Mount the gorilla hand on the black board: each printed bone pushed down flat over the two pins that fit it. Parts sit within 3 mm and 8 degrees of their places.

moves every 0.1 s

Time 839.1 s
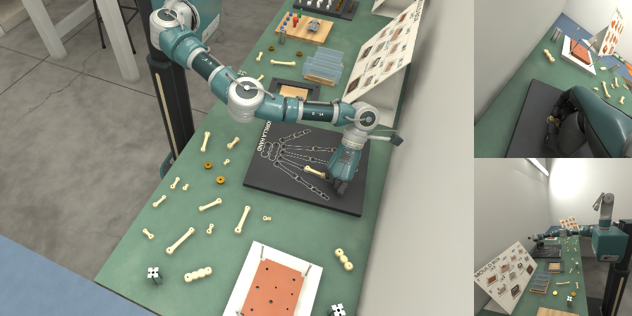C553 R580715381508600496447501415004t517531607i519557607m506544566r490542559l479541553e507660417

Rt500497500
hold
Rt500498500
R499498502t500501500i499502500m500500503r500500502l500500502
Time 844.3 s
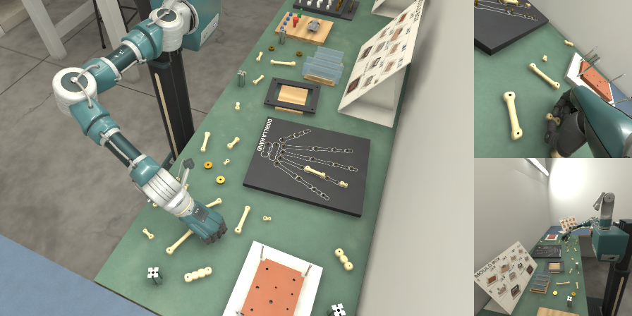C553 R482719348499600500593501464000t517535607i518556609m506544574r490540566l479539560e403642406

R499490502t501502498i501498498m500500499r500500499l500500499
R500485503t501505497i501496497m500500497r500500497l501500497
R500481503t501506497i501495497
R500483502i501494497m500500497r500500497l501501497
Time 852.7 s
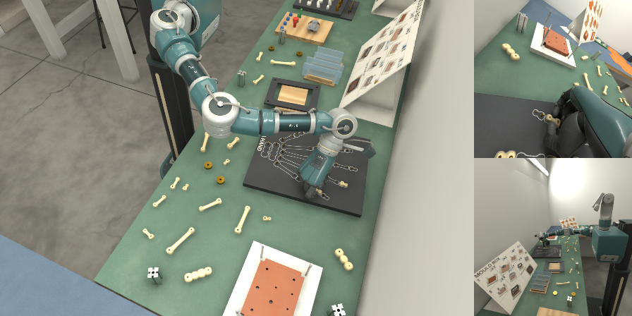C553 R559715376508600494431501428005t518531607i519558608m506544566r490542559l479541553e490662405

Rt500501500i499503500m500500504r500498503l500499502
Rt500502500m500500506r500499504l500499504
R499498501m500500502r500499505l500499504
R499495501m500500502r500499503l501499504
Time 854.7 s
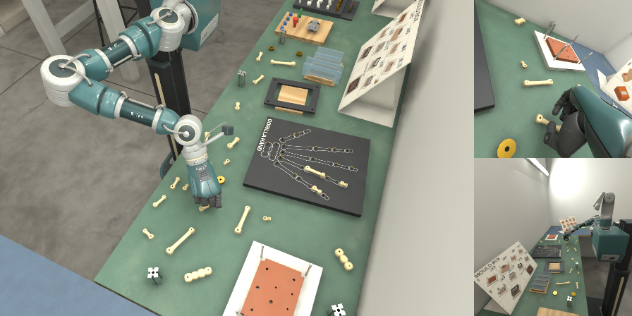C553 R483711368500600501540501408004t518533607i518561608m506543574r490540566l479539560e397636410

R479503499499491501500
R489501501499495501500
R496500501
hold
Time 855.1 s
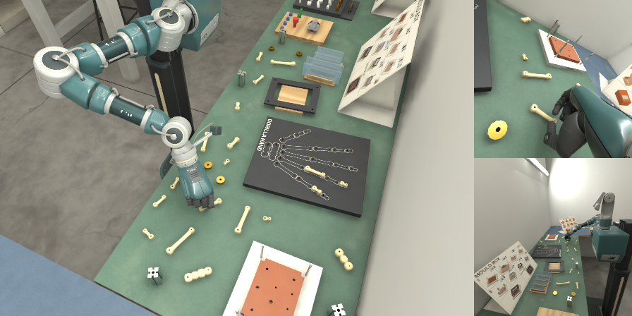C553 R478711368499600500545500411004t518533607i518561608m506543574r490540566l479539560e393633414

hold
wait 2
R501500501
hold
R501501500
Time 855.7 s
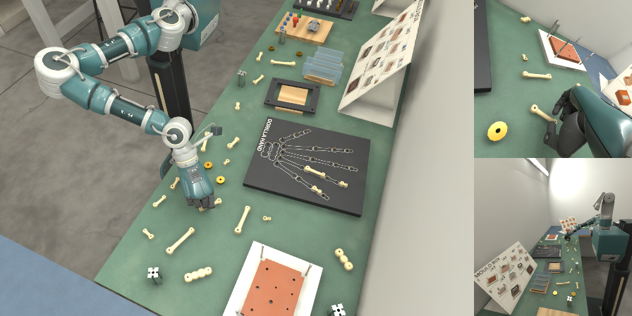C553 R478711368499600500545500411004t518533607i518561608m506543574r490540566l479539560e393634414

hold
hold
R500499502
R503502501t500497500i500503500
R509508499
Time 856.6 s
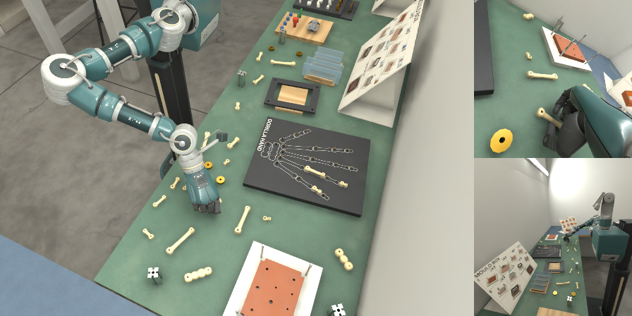C553 R482717367499600500545501411009t518530607i518564608m506543574r490540566l479539560e397636410

R499508502
R499505501
R500502501
hold
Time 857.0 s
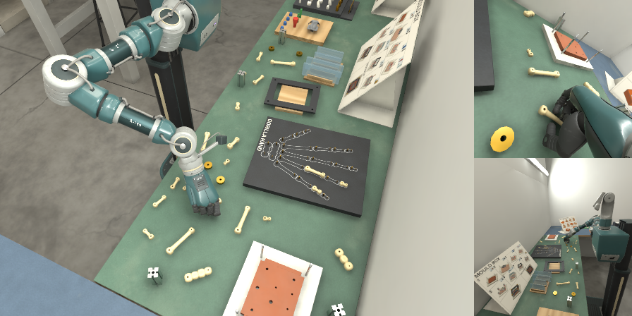C553 R482720367499600500545500411009t518530607i518564608m506543574r490540566l479539560e398636410

Ri499501500
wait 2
R500500500t500503500i500498500
Rt500505500i501495501
hold
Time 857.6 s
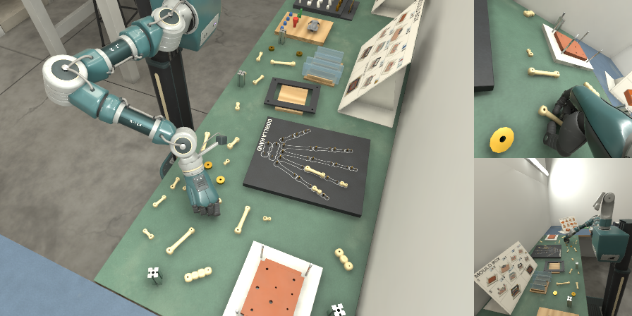C553 R482720367499600500545500411004t518533607i518561608m506543574r490540566l479539560e398636410

R500500501i501495500
Ri500495500
Rt500501500i500495500
Rt500502500i500495500
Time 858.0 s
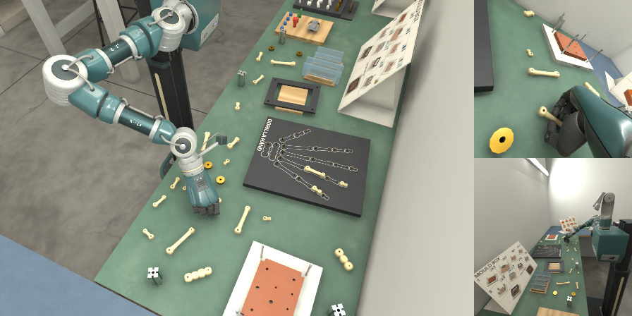C553 R482720367499600500545500411000t517535607i519556608m506543574r490540566l479539560e398636410

Rt500500499i500499499
Rt500501498i500498498m500500498r500500498l500500498
R500500501m500500497r500500497
R500498501t501503498i501497499m500500497r500500497l500500497
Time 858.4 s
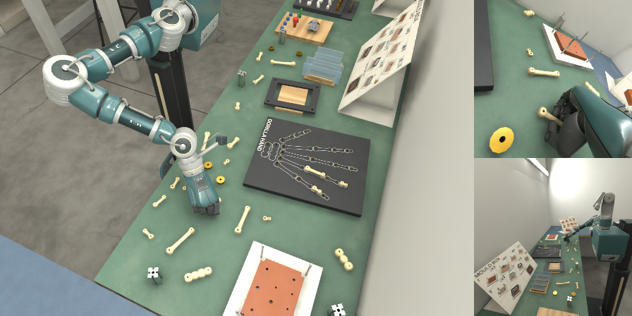C553 R482720367499600500545501411000t517535606i519555607m507543571r490540563l479539558e398636410

R501495501m500500497r500500497
R500491501t500503499m500500497r500500497l501501498
R500488501m500500497l501501498
R499485501t500502500m500501498r500501498l500501498
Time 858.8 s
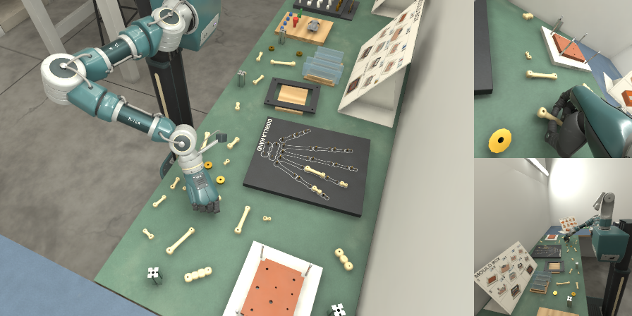C553 R482717367499600500545501411000t517535606i519555608m507543568r490540560l479540555e397635411

R500484501
R500488501i500498499r500501500
Rm500500501
Rl500500501
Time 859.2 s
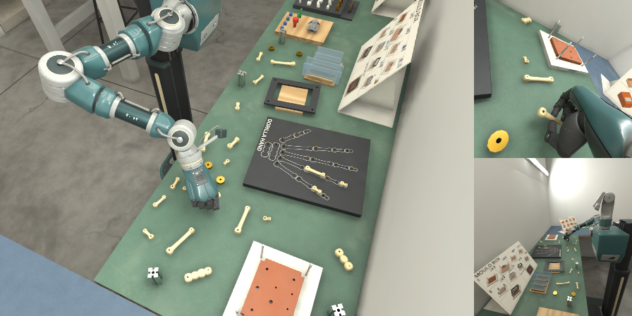C553 R482713367499600500545500411000t517535606i519555608m507544568r490541560l478541554e396635412

hold
hold
R506497504500495500500
R514495507500489500500
R526492512500480499500
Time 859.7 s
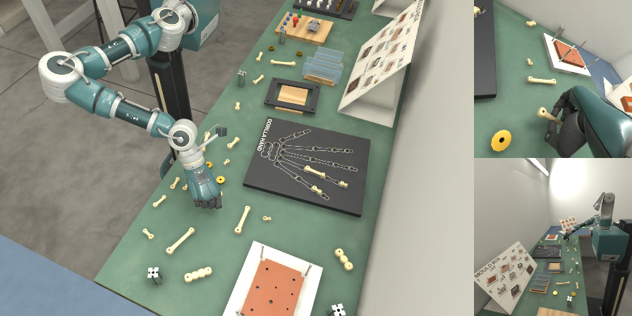C553 R484712368499600500551501414000t517535606i519555608m507544568r490541560l478541555e396635411

R536490517501472499500
R545488521501466499500
R551487523500463499500
R552488522500461499500
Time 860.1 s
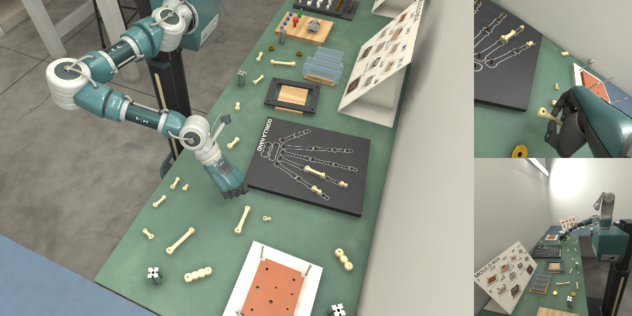C553 R501708375500600501583501444000t517535606i519555608m507544568r490541560l478541555e403637406

R551491522500461499500
R550494521501461499500
R550496521501461500500
R550498521500460500500
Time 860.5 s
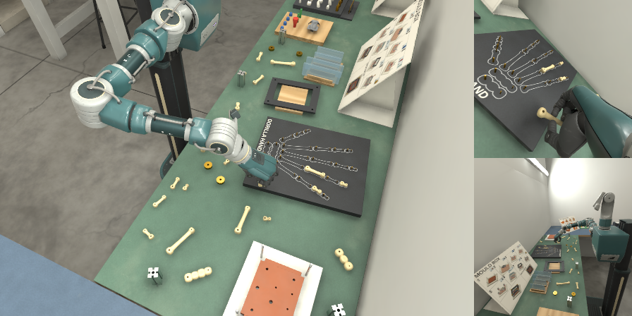C553 R521705383499600502600501495000t517535606i519555608m507544568r490541560l478541555e418645398

R550500522500460499500e557521484
R550501523500461499500t501503499
R549502523500461499500i500497499m500500499l501500499
R548503524500461500500r500500499
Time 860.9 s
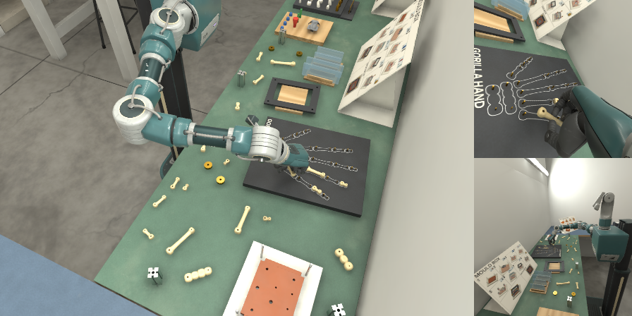C553 R542706392499600502588500548000t518535606i519555608m507544568r490541560l478541555e443654393

R547503524500462500500
R544504523500465500500m500500499
R540505520500469500500
R532506515500474501500
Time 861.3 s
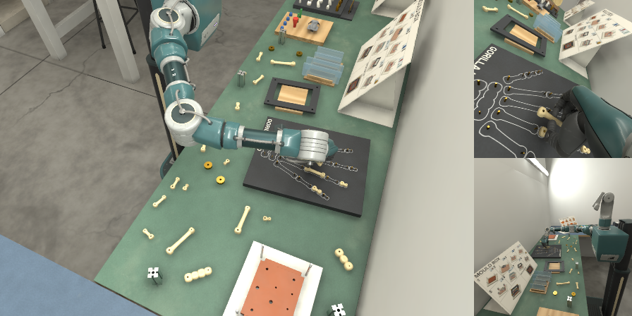C553 R558707399498600502558500581000t518535606i519555608m507544567r490541559l479541554e473659397

R524507512500480501500e551499519
R515506509500487500500
R509503506499492500500
R503501503499496500500i500498499m500500501
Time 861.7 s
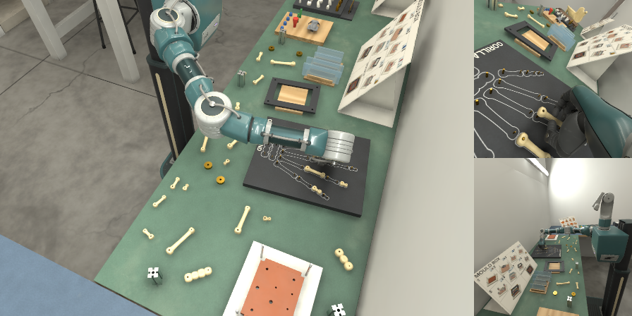C553 R568710404496600502535499594000t518535606i519555608m507544566r490541559l479541554e487659403

Rr500500501
Rt500502499l500500501
Rm500500501
R499499502500500500500
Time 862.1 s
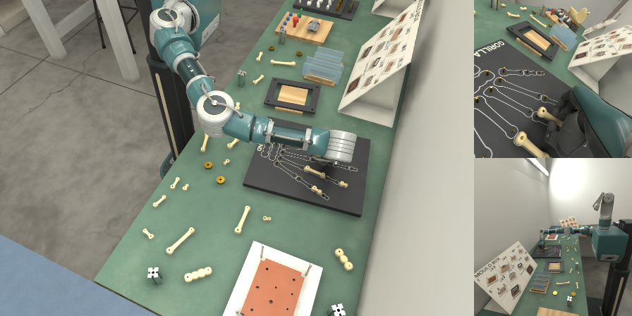C553 R568710404496600502534500594000t518535606i519555608m507544568r490541560l478541555e488659403

R499500501500499500500
R498501500501497500500
R498501499
R499501500
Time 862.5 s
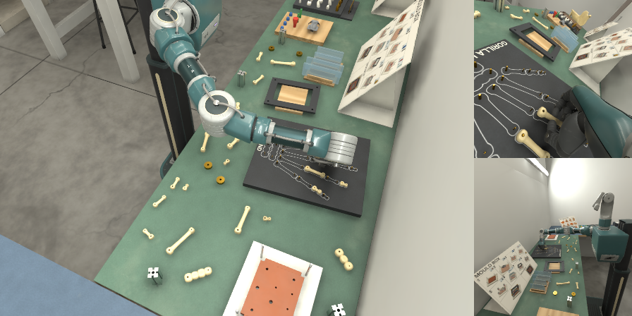C553 R568711403496600503531499595000t518535606i519555608m507544568r490541560l478541555e489659404

R499501502
R500502503500499500500
R500502503
R501502504
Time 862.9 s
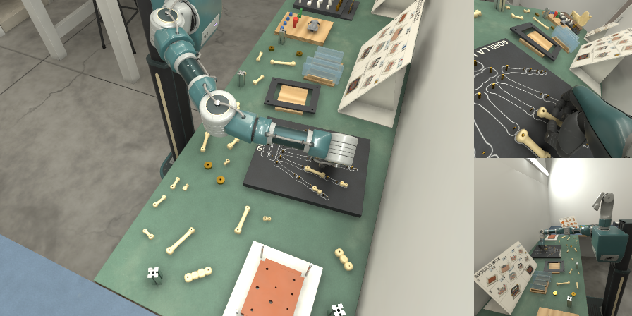C553 R568712403496600503531499595000t518535606i519555608m507544568r490541560l478541555e490660404

R500502504
R499501503
R498501502
hold
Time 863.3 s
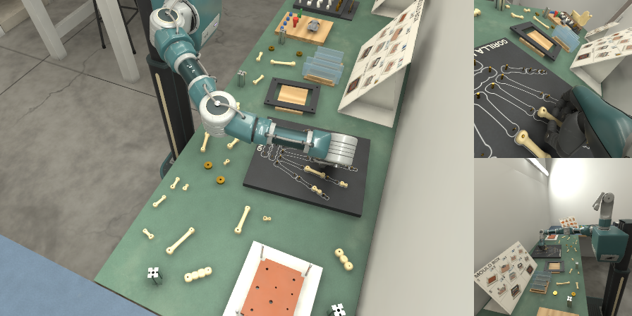C553 R568713404496600503531499595000t518535606i519555608m507544568r490541560l478541555e490660404

hold
hold
R499501502499500498500
R499503502499500497500
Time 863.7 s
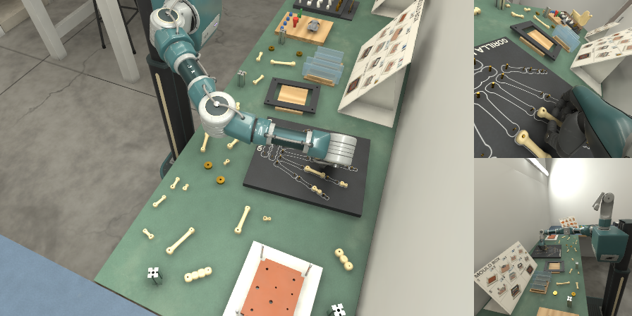C553 R568713404497600502530499595000t517535606i519555608m507544568r490541560l478541555e489660404

R499505502499500497500
R499505502499500497500
hold
hold
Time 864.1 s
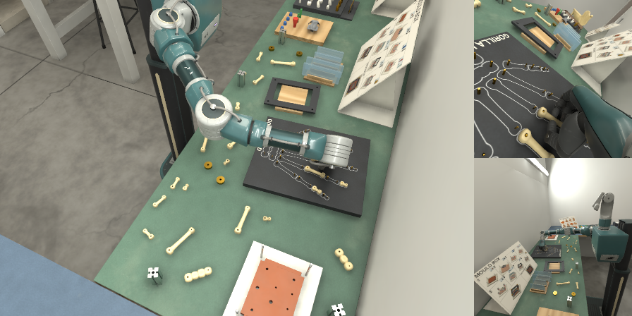C553 R568715404500600501530499595000t517534606i519555608m507544568r490541560l478541555e487662403

Ri501498498
Rt501503499i501497498m500500499r500500499l500500499
hold
Rt500502500i500499500
R498499502t499500500i499500500m500500501r500500501l500500501
Rt500499500i500501500r500500501
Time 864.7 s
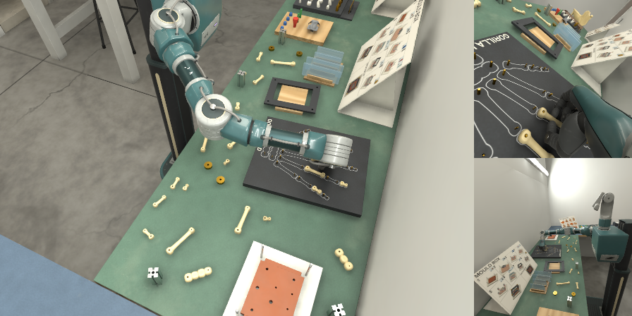C553 R568715404500600501530499595001t517534607i519555607m507544567r490541560l478541555e487662403

Rt500498500i500502500
Rt501498500i500503500
Rt500497500i499503500
hold
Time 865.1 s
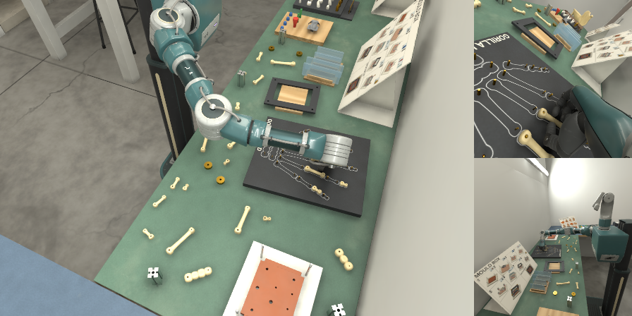C553 R568715404500600501530499595005t517531607i518558607m507544568r490541561l478541555e487662403

Ri499503500m500500501r500500501
Rt501502499m500500502r500500502l500500502
R500498501i500502500
R500495501t500502500m500500502r500500502
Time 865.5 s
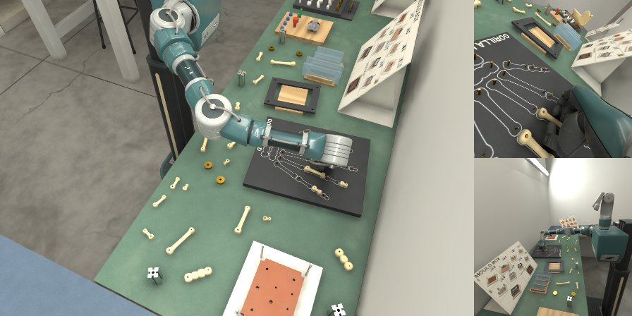C553 R568715404500600501530499595005t518532606i518561607m507544570r490541562l478541557e487662403

R500490501m500500502r500500502l500500501
R499486501m499500504
R499483501r500500502
R499481502m500500502r500499502l501499502
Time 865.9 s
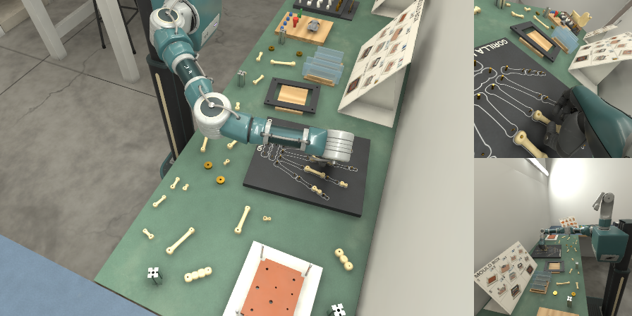C553 R568709404501600501530499595005t517532607i518561608m506544574r490541565l478540558e486660402

R499480502
R499484501
hold
hold
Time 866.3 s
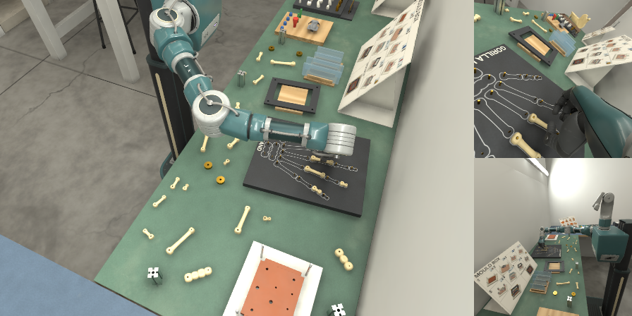C553 R568704404501600501530499595005t517532607i518561608m506544574r490540566l479540559e486658402

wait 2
R499499502
hold
R499499502
R498499503
hold
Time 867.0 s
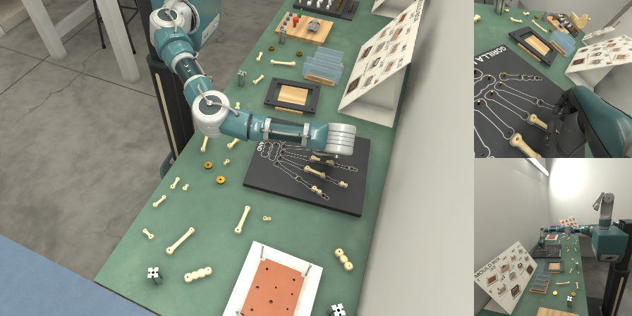C553 R568704404500600501530499595005t517532607i518561608m506544574r490540566l479540559e486658402

hold
hold
B500499501
B497493510
B492482526
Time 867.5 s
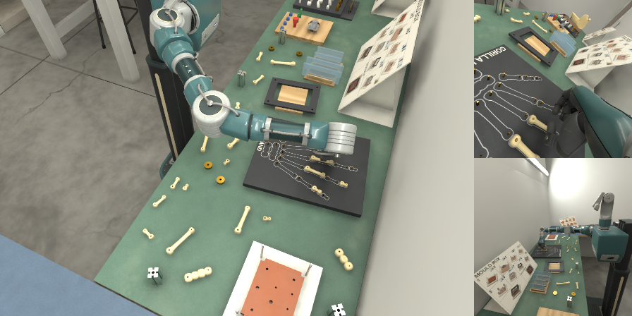C553 R569704405500600501529499596005t517532607i518561608m506544574r490540566l479540559e486658401

B486470545
B482461558
B481457563
B482458560
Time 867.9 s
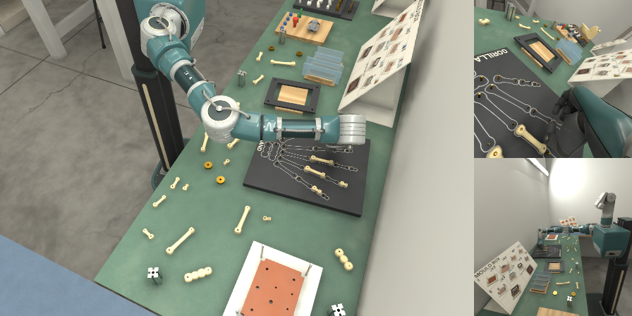C553 R572704413500600501513499599005t517532607i518561608m506544574r490540566l479540559e492658397

R501499502 B485465550
B489476535
hold
hold
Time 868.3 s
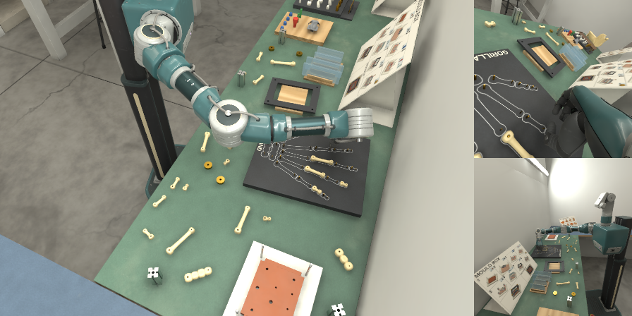C553 R575704417500600501505499600005t517532607i518561608m506544574r490540566l479540559e497658394

hold
hold
hold
hold
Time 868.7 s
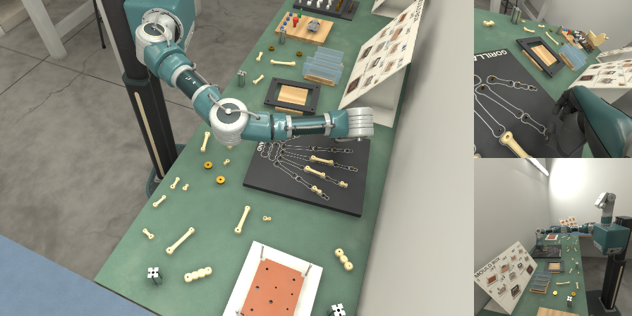C553 R575704417500600501505499600005t517532607i518561608m506544574r490540566l479540559e496658394

hold
hold
hold
R493498506500496500500t500496500i499505500
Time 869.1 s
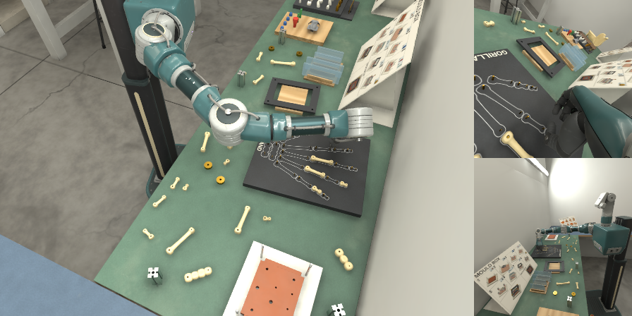C553 R575704417500600501505499600005t517532607i518561608m506544574r490540566l479540559e496658394

R486497511500491500500
R472496521500484500500
R461495530499477500500
R452496537499471500500t500499500
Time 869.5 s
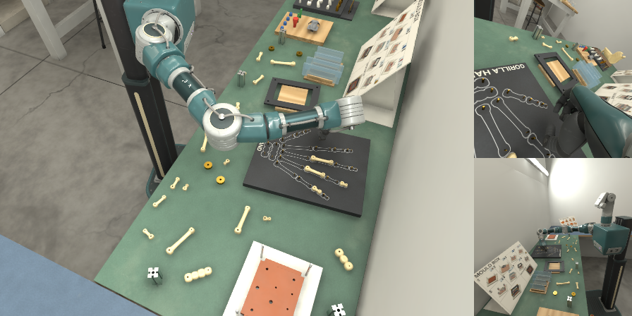C553 R563702426500600500480500598011t517528607i517566608m506544574r490540566l479540559e493659391

R448497540500468500500e490503493
R446500541500467500500e491502494
R445502541500467501500e495502497
R446503542500466501500e500505501
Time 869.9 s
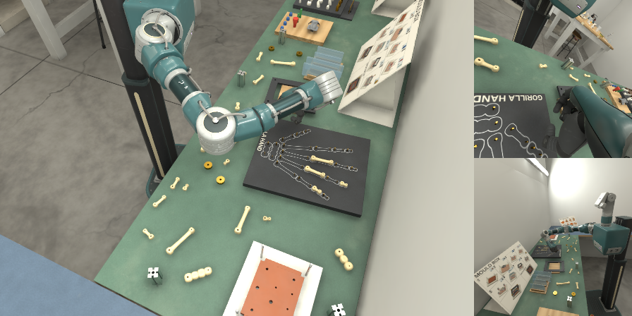C553 R542703442501600500439501579012t517528607i517566608m506544574r490540566l479540559e489660389

R447505542500467501500e504506504
R449509541500467501500
R450513539500468501500
R452515537501469501500
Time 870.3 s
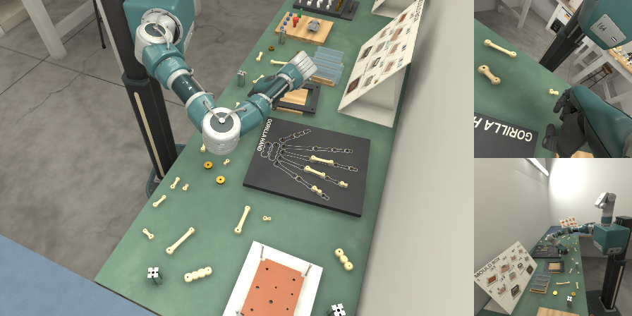C553 R522707458501600500410501544012t517528607i517566608m506544574r490540566l479540559e491663391

R454513534501472500500
R460512528500476500500e512509513
R467510523500481500500
R477507516500488501500
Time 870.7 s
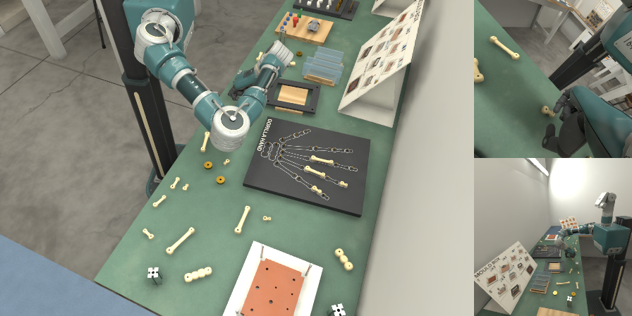C553 R507712469501600500401501514012t517528607i517566608m506544574r490540566l479540559e496667397

R485504511500493501500
R493502505500497500500
R497501503
hold
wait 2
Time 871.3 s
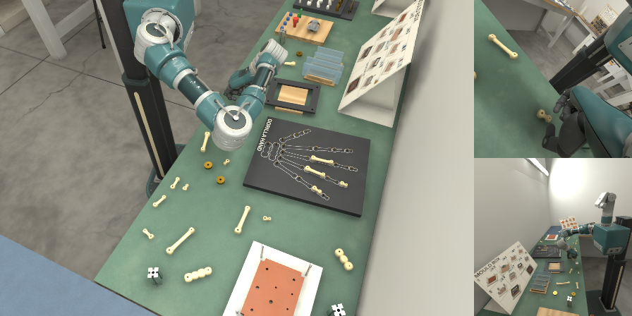C553 R504712470501600500400501510012t517528607i517566608m506544574r490540566l479540559e498669399

hold
R500500501
hold
R500500501
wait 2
R494505498
R490509495
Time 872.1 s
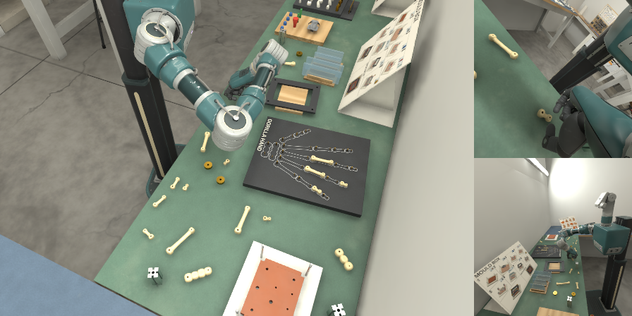C553 R504713470501600500400501510012t517528607i517566608m506544574r490540566l479540559e497669398

R491512496
R496511499
R500511502
R500510502
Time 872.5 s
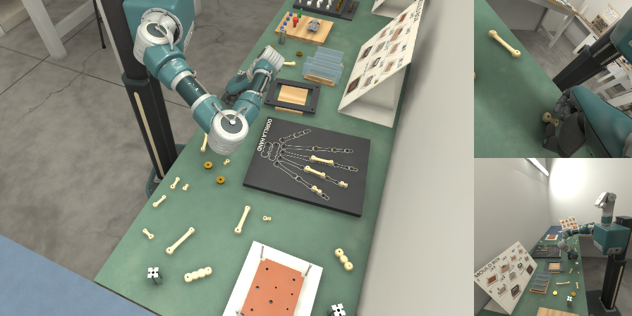C553 R502718469501600500401501510012t517528607i517566608m506544574r490540566l479540559e495671397

R499507501
R499503501
R499501501
hold
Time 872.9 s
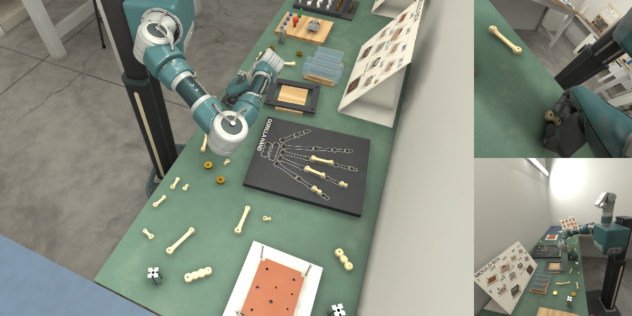C553 R502720469501600500400501510012t517528607i517566607m506544574r490540566l479540559e495672397

hold
R500500500t500503500i500498501
Rt500505500i500496501
R500500500i500495501
Rt500503500i501495500
R500500500i501495500
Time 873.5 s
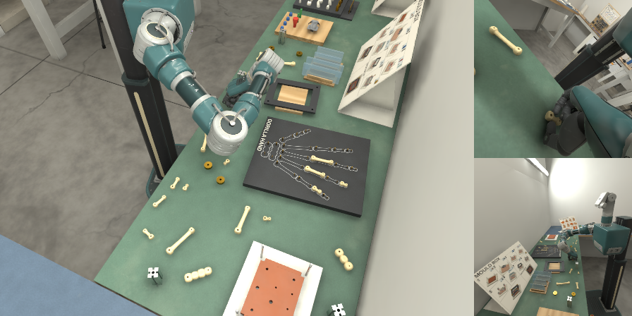C553 R502720468500600500400500510005t518533607i518561608m506544574r490540566l479540559e494672397

Rt500501500i501495500
R499500501t500502500i500495500
Rt500503500i500495500
Rt500500499i500499499
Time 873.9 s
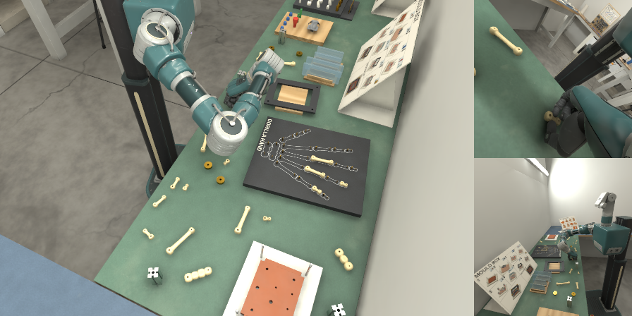C553 R502720468501600500401500510001t517534607i518556608m506544574r490540566l479540559e494672397

Rt500502498i500498498m500500498r500500498l500500498
R500499501m500500497r500500497
R499496501t501503498i501497499m500500497l500500497
R499491501m500500497r500500497
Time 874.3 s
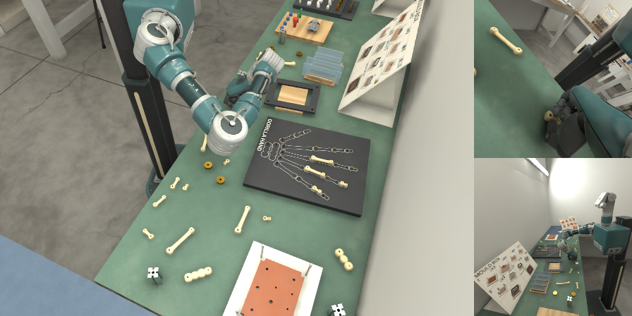C553 R502719468501600500401501510000t518535606i519556608m507544571r490540563l478540557e494672397

R498488501m500500497r500500497l501501498
R499484500m500500497l501501498
R499484500
R500488500t500502500m500500498r499501498l500500499
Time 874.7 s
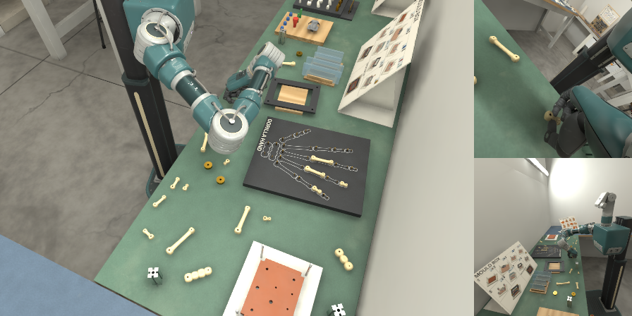C553 R502713468501600500401501510000t518535606i519556608m507544567r490540560l479541554e495669397

hold
hold
hold
R506497498500504500500
